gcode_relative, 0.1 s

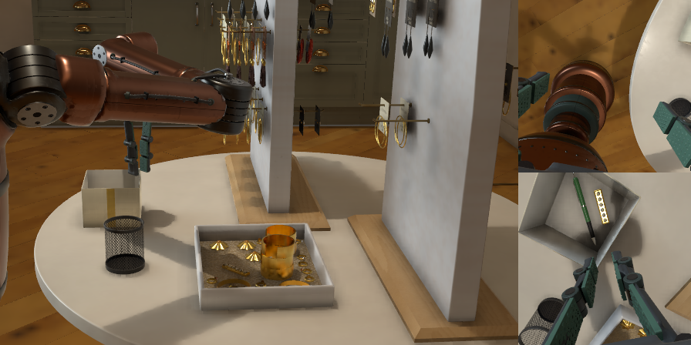R 568 -395 143, -1 0 -100, 71 -71 -1, 24. L 427 -70 270, 0 0 -100, 0 -100 0, 138. Camera -1222 -460 749, 94 -11 -33, -11 -99 3

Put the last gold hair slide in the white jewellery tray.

T1 G91 G1 X10.8 Y7.1 Z-0.2
